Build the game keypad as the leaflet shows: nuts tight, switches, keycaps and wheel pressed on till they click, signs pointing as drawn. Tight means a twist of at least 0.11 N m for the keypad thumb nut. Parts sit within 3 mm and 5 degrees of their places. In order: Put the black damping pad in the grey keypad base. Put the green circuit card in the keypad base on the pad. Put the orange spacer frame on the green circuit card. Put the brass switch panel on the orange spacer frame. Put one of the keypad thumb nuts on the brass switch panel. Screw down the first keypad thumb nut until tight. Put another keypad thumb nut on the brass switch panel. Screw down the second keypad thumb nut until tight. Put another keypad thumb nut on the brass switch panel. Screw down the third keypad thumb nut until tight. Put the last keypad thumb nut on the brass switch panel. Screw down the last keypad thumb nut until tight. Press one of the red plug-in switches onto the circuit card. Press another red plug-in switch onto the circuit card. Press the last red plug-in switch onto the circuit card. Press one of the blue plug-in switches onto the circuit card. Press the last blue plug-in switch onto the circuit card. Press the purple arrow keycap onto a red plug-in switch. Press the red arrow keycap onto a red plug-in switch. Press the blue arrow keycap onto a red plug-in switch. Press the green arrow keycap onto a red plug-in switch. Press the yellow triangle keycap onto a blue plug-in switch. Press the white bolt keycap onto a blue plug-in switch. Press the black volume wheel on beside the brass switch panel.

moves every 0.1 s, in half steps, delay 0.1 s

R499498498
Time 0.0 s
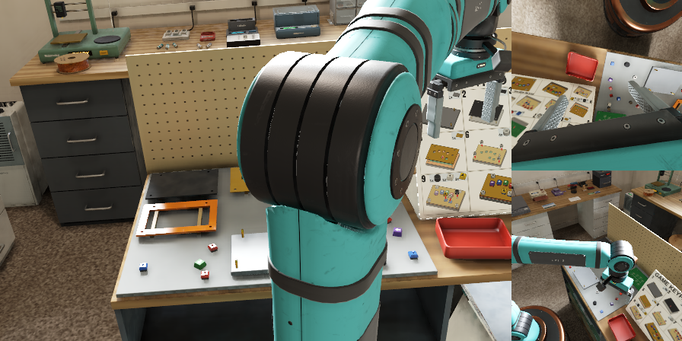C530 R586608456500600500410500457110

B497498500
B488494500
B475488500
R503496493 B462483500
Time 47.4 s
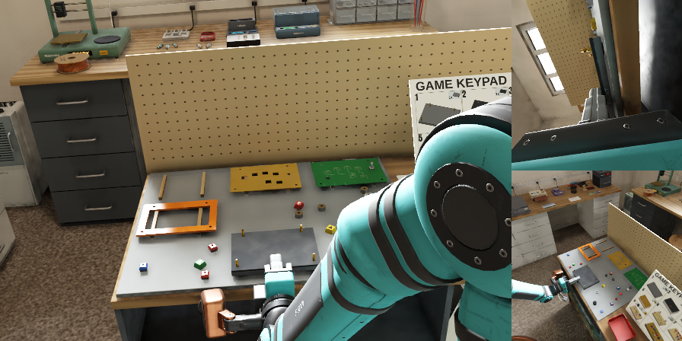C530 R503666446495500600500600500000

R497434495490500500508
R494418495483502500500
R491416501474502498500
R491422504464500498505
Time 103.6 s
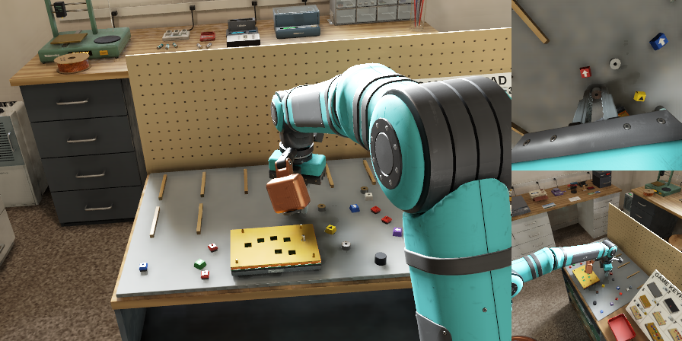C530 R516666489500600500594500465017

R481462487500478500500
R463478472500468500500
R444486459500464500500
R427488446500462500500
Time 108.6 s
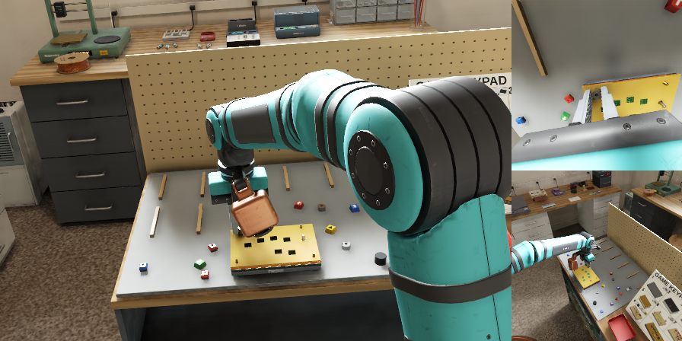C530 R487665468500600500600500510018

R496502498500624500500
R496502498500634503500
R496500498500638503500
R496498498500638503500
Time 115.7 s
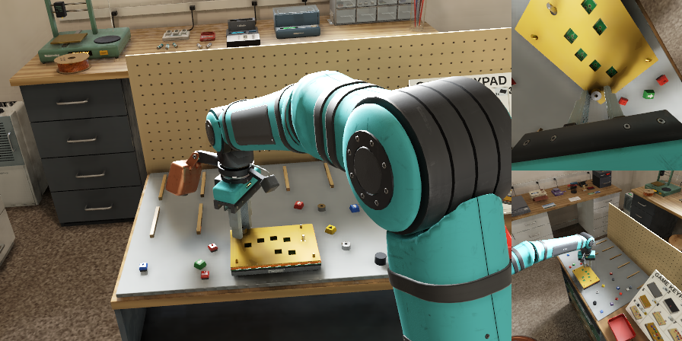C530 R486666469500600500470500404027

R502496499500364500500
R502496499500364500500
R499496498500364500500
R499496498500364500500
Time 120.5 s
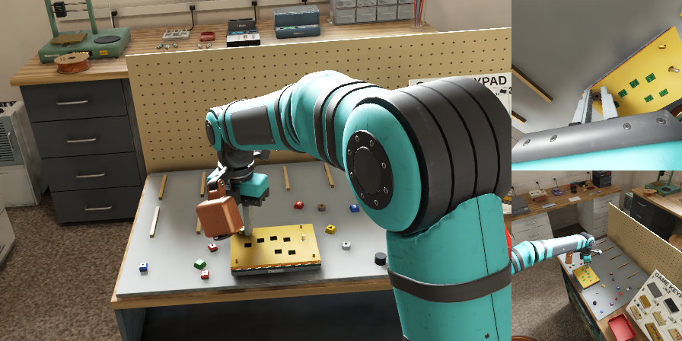C530 R487666468500600500584500445017

R499498498500638503497
R499498498500638500500
R499498498500636500500
R499498498500636500500
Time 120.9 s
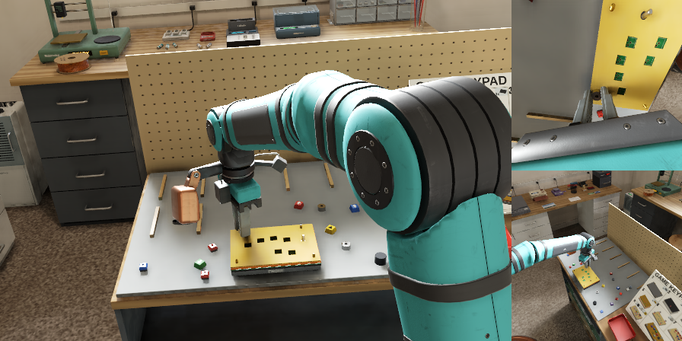C530 R486666468500600500525500403016

R499500498501636502500
R499500498501638502500
R499500498501638502500
R499500498501638502500
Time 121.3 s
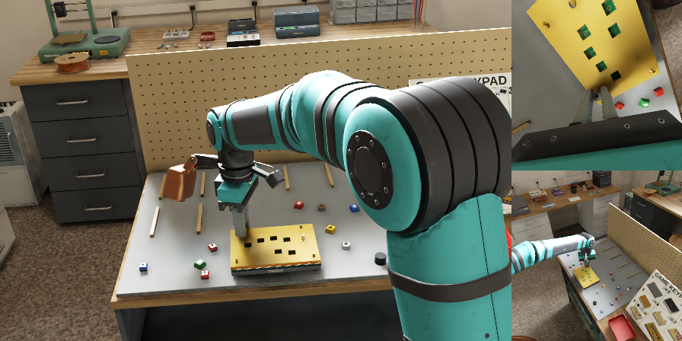C530 R487666469500600499455499411016

R499500498500636500500
R499498498500636500500
R499498498500636500500
R499498498500638500500
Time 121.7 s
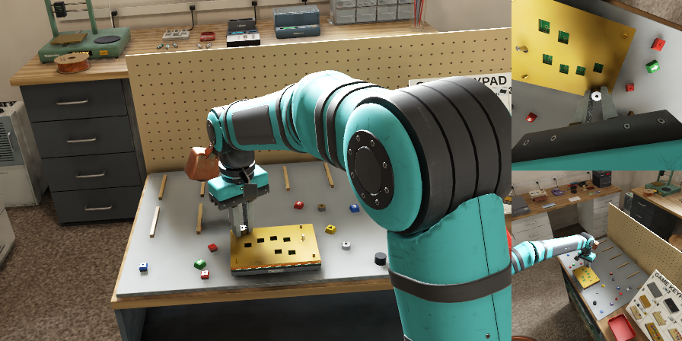C530 R487666469500600499407499464016

R499498498500638500500
R499498498500638500500
R500496500500636500500
R500496500500636500500
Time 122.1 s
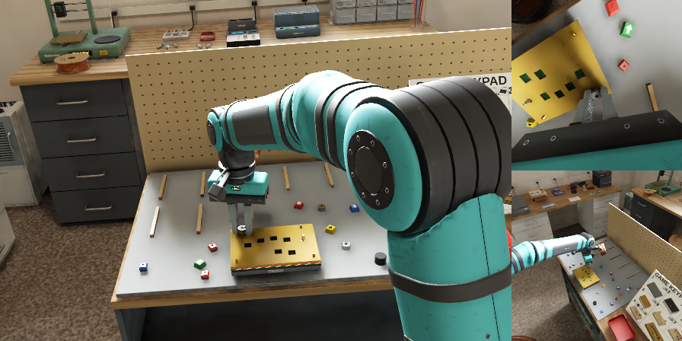C530 R487666469499600500407499536016

R500498500500636500500
R502498499500638500500
R502498499499638498500
R500496500499638498500
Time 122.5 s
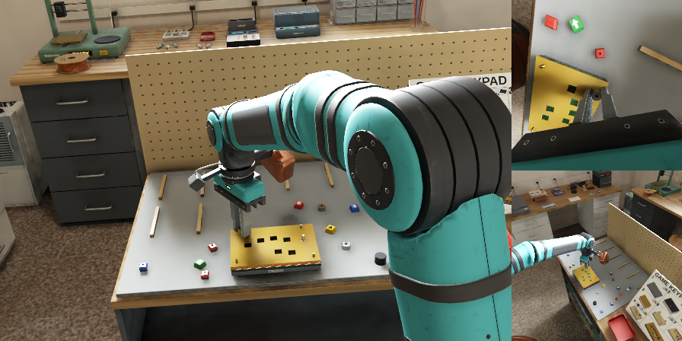C530 R487666468499600500454499589016

R500496500499636498500
R499496498500636500500
R499496498500636500500
R499496498500634500500
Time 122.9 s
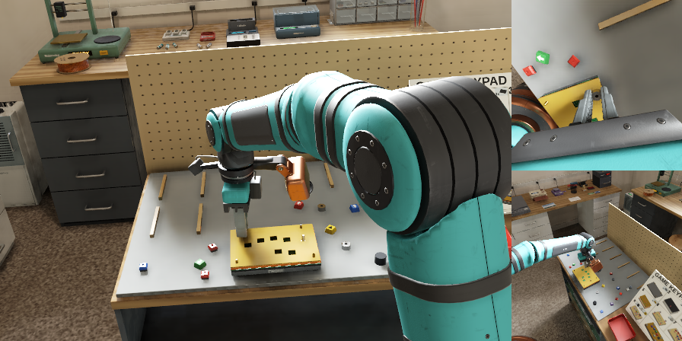C530 R487666468500600500525500597016

R499496498498618501500
R499496498498594501500
R499496498498560501500
hold
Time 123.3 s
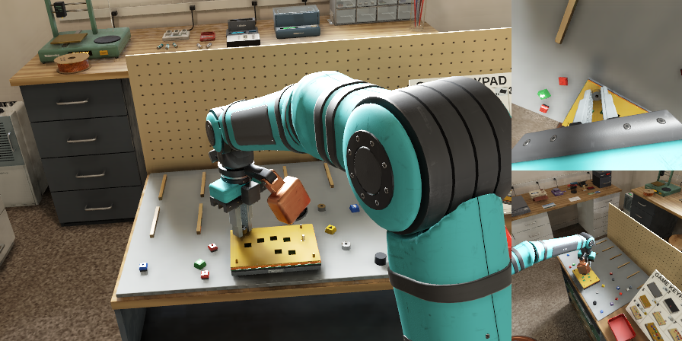C530 R487666468500600500576500565016

R499496498500512500500
hold
hold
hold
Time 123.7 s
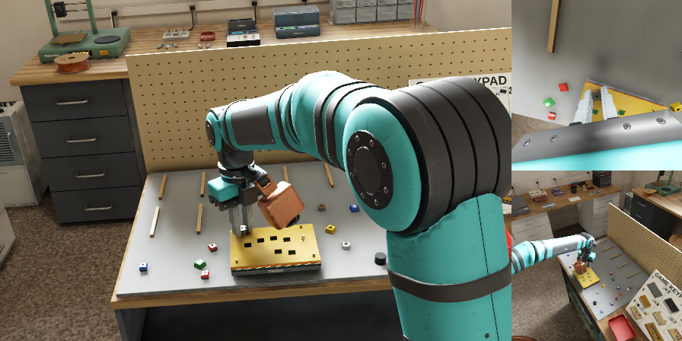C530 R487666468500600500582500557016

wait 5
R499496498501500502510
hold
hold
R502498499500498500500
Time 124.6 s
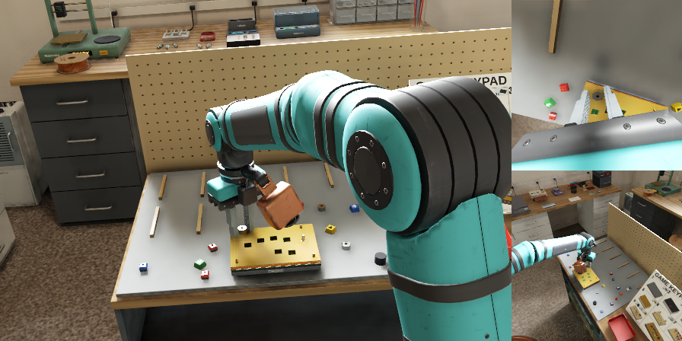C530 R487666468500600500582500557026

R502498499500496500500
R502498499500480500500
R502496499500460500500
R500496497500426500500
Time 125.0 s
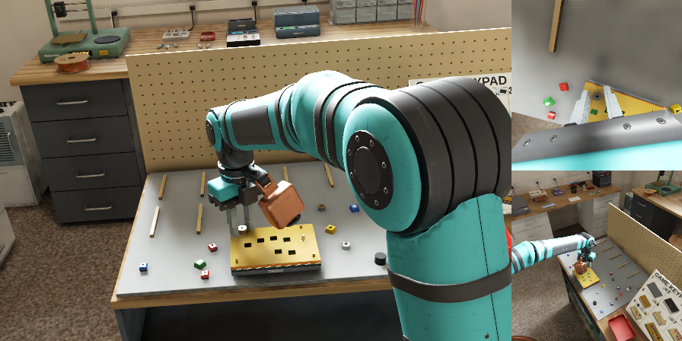C530 R487666468500600500577500564026

R500496497500398500500
R500498497500378500500
R502498499502368499500
R502498499502364499500
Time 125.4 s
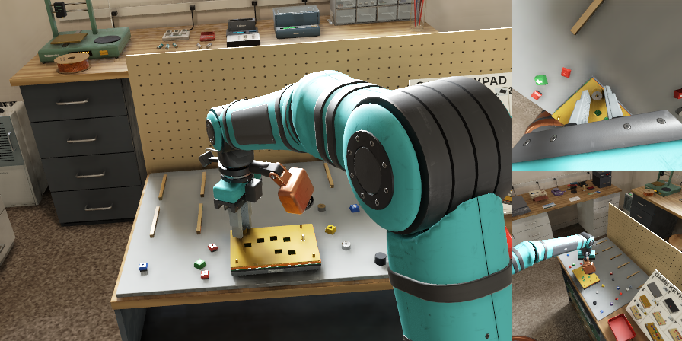C530 R487666468499600500538500592026

R500498497502362499500
R500496497500362500500
R500498497501364502500
R502498499501364502500
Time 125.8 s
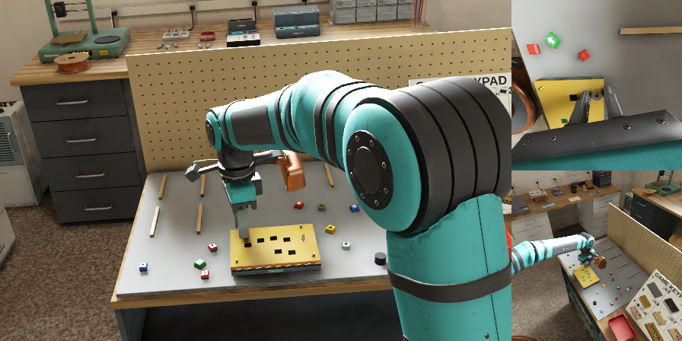C530 R487666468500600500458500591026

R502498499501364502500
R500498500503362500500
R500496500502362499500
R499498498502362499500
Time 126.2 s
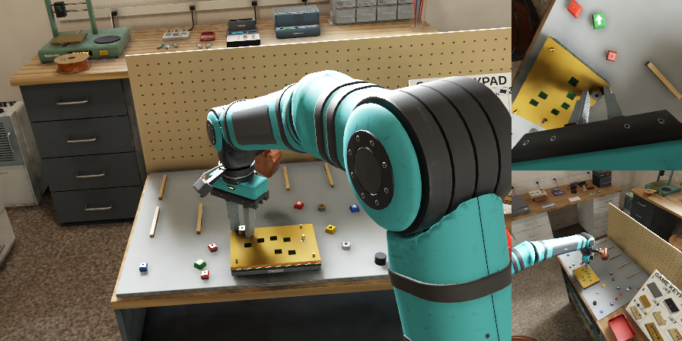C530 R487666469500600500412500548026

R500498497500364500500
R500498497501364502500
R502498499501364502500
R502496499501364502500
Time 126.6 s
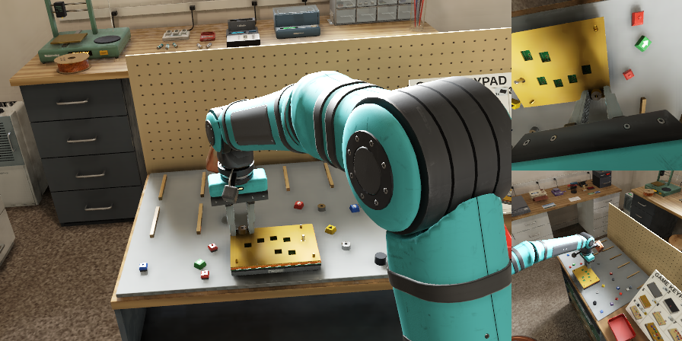C530 R487666469500600500403500478026

R502496499500362500500
R502498499500362500500
R499498498500362500500
R499498498500364500500
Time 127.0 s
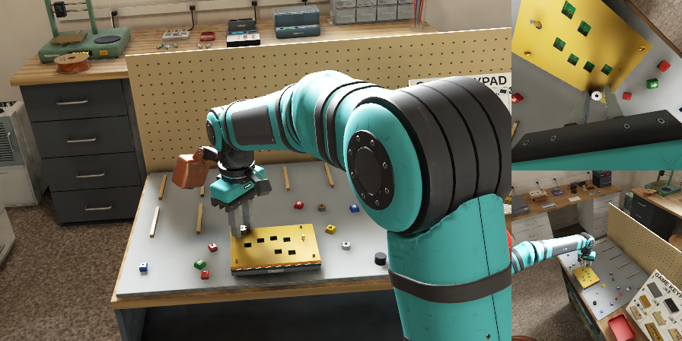C530 R487666469500600500443500418026

R499496498500364500500
R502496499500364500500
R502496499500364500500
R502498499500362500500
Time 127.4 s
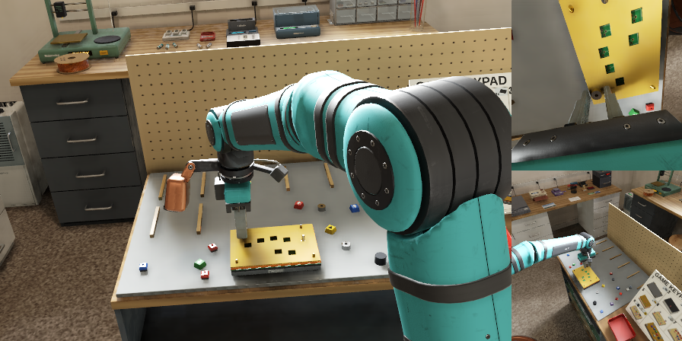C530 R486666468500600500512500401026

R502498499500362500500
R502498499500362500500
R502498499500364500500
R500496500500364500500
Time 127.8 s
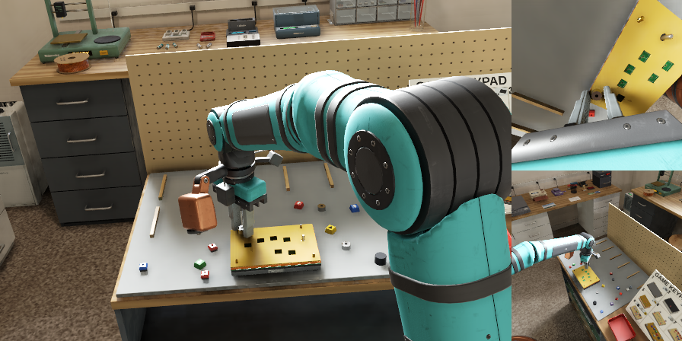C530 R487666468499600500581501441026

R500496500500366500497
R500496500502382499500
R502498499502404499500
R500498497502436499500
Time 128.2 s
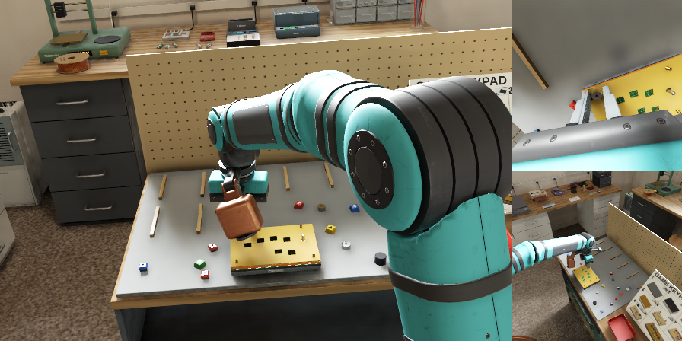C530 R487666468499600500600501503023

hold
hold
R500498497499496498503
hold
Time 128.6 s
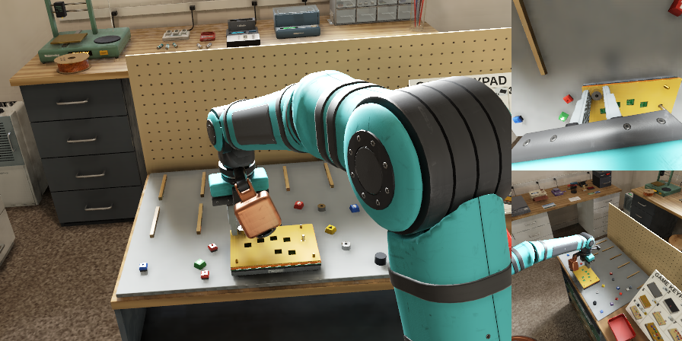C530 R487666468500600500598500518026

R502498499500500500497
hold
R502496499
hold
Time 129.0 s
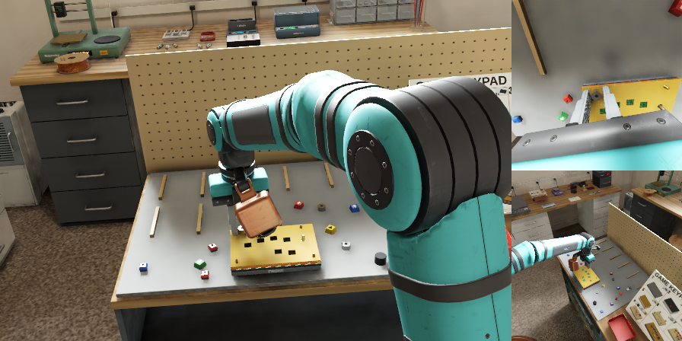C530 R487666468500600500598500518023

hold
R499498498500500500497
hold
R499498498500500500497
hold
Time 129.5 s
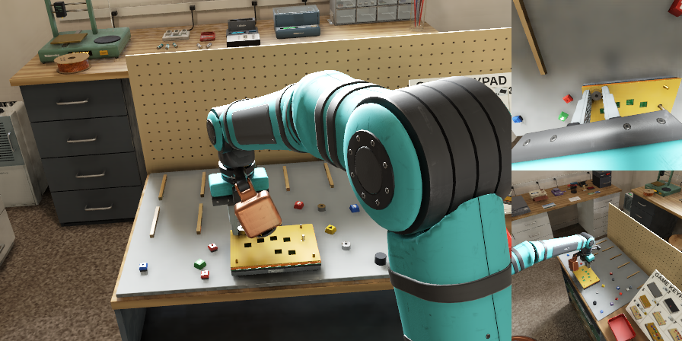C530 R487666468500600500598500518018

R502496499500500500497
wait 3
R502498499500510500500
R502498499500528500500
R502498499500556500500
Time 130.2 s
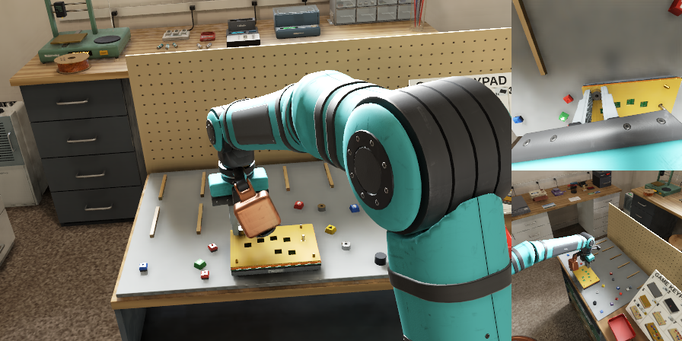C530 R487666468500600500599500514017

R500498500500588500500
R499498498500614500500
R500498500500630500500
R500498500500636500500
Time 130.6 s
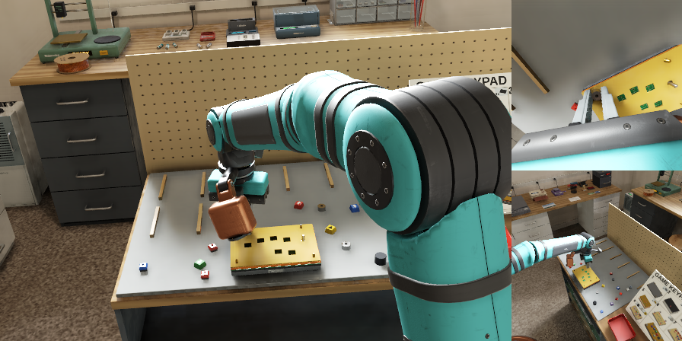C530 R487666468500600500596500471017

R500498500500636500500
R500498500500636500500
R499498498501636502500
R499498498501638502500
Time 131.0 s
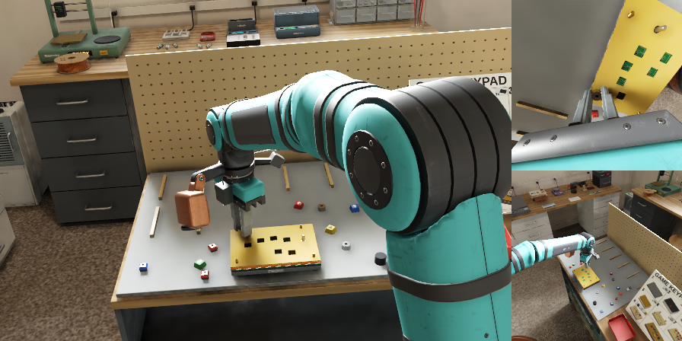C530 R487666468501600499545499411017

R499498498501638502500
R499498498501638502500
R499498498501636502500
R502498499501636502500
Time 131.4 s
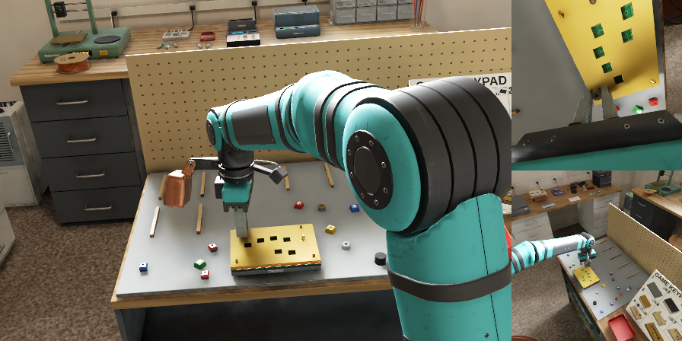C530 R486666469500600499482499402017

R502498499500636500497
R502498499500638500500
R502498499500638500500
R502498499500638500500
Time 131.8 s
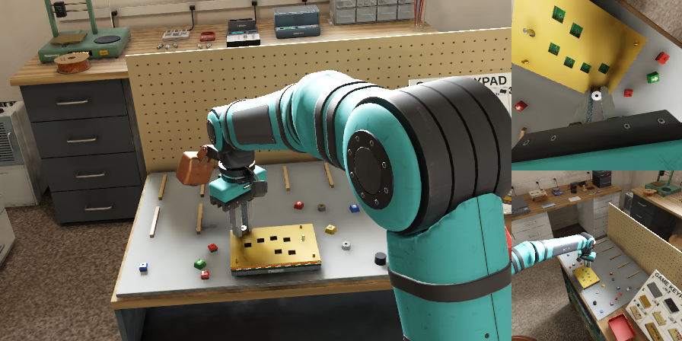C530 R487666469499600499416499446016

R500498497500636500500
R500498497500636500500
R502498499499636498500
R502498499499638498500
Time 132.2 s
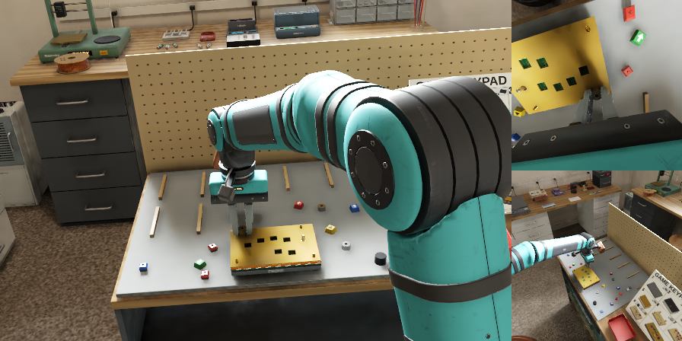C530 R487666469499600500400499507016

R500498497499638498500
R499498498499638498500
R499498498499636498500
R499498498499636498500
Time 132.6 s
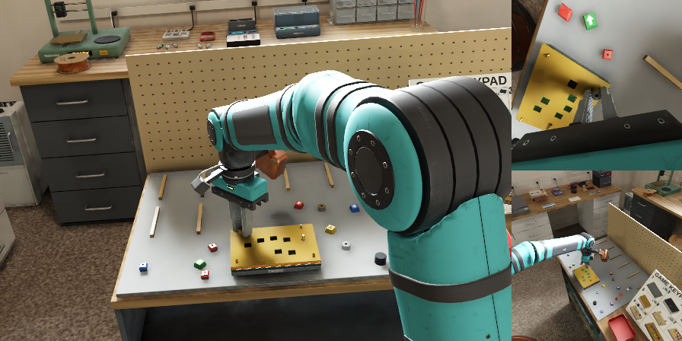C530 R487666469499600500437499578016

R499498498500636500500
R499498498500638500500
R500498500500638500500
R500498500499638498500
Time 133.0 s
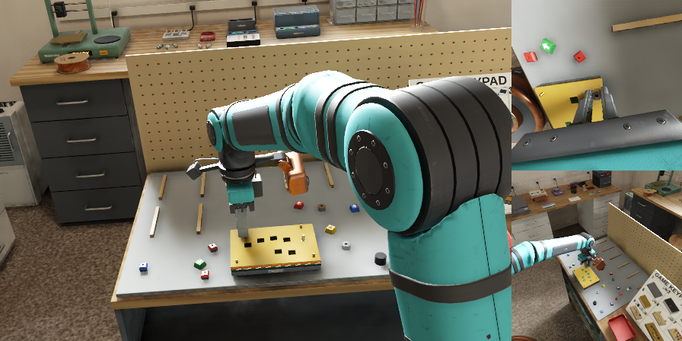C530 R487666468499600501505499600016

R500498500498636501500
R500498500498628501500
R500498500498608501500
R500498500500580500500
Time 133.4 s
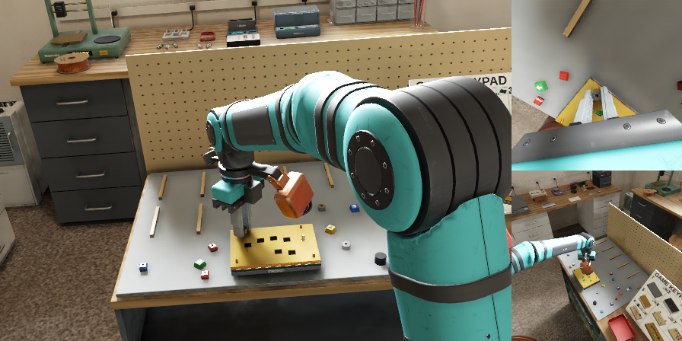C530 R487666468500600500568500574016

R500498500500548500500
hold
hold
hold
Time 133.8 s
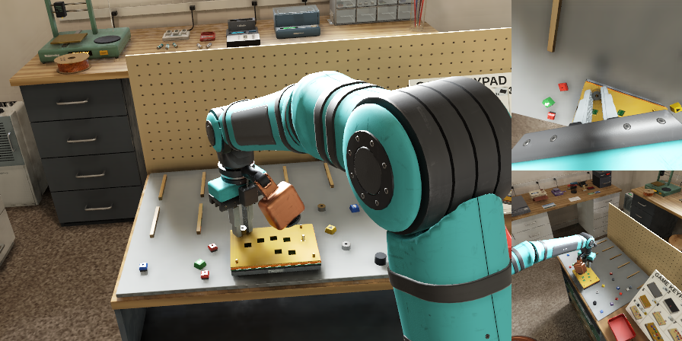C530 R487666468500600500582500558016

hold
hold
R500498500500498500510
hold
hold
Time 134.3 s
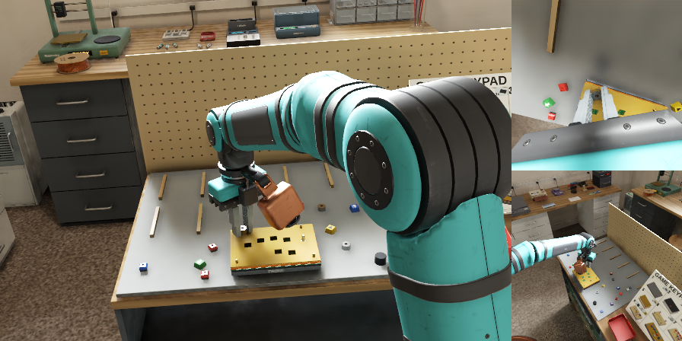C530 R487666468500600500582500558026

hold
R500498497500492500500
R502498499500472500500
R502496499500444500500
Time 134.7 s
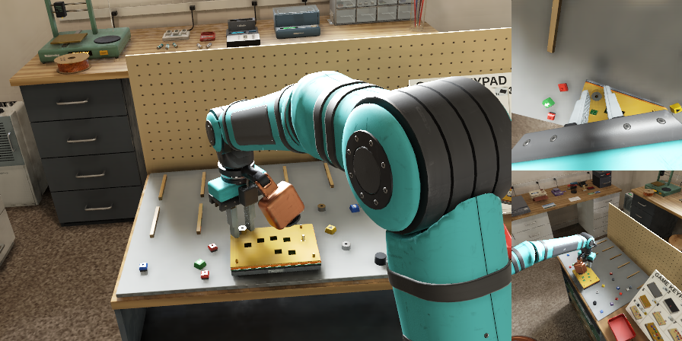C530 R487666468500600500579500561026

R502496499501410502500
R499496498501386502500
R499496498501372502500
R499498498502366499500
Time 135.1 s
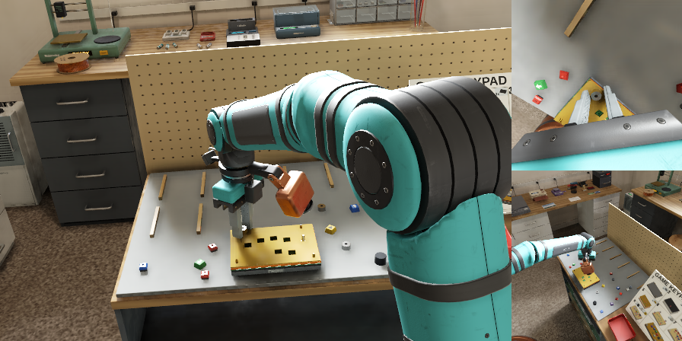C530 R487666468499600500538500592026

R500498497502364499500
R500498497502362499500
R500496497500362500500
R500496497500362500500
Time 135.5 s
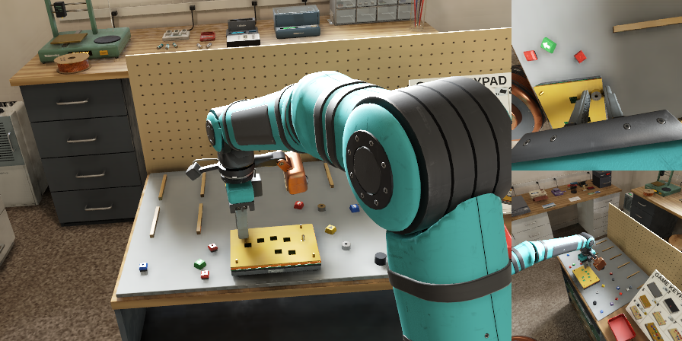C530 R487666468500600500476500597026

R502496499501364502500
R502496499501364502500
R502496499501364502500
R499498498503364500500
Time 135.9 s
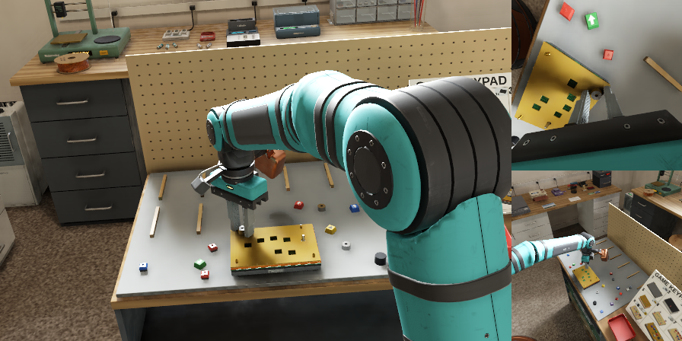C530 R487666469500600500412500548026

R499498498503362500500
R500498497501362502500
R500496497500362500500
R502496499500364500500
